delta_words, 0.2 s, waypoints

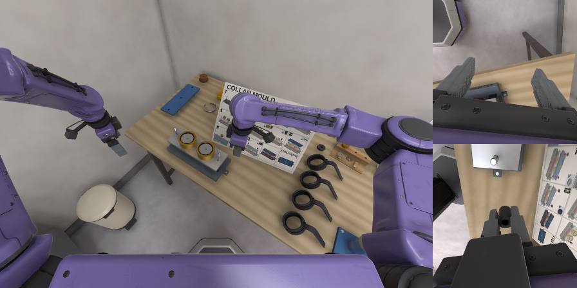R 82 527 341, 1 100 -1, 33 1 94, 21. L -380 533 377, 0 100 1, -52 -1 85, 92. Base. Head 0 55. Camera 1514, 0 82 57, 100 0 0

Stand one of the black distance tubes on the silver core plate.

R left 58 down 6 away 17 ccw 2 tipleft 1 close 21 L right 0 tipaway 0 B500500499 E500498
